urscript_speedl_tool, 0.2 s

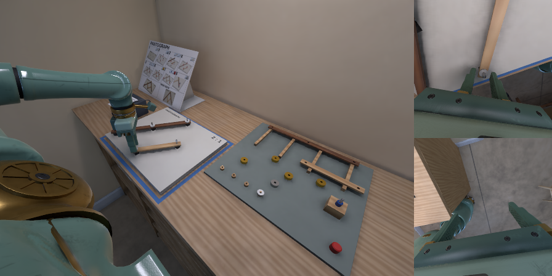R 536 211 -202, 0 100 0, 73 0 -69, 110. L -260 405 452, 0 99 -10, 23 -10 -97, 32. Base. Camera 1309, 0 63 77, 100 0 0

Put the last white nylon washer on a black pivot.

speedl(in_tool([0.000, 0.000, 0.000, 0.00, 0.00, 0.00]), a=5) # right
rq_move(0) # right
speedl(in_tool([0.000, 0.003, -0.039, 0.00, 0.00, 0.00]), a=5) # left
rq_move(180) # left
set_base([0.000, 0.000, 0.00])
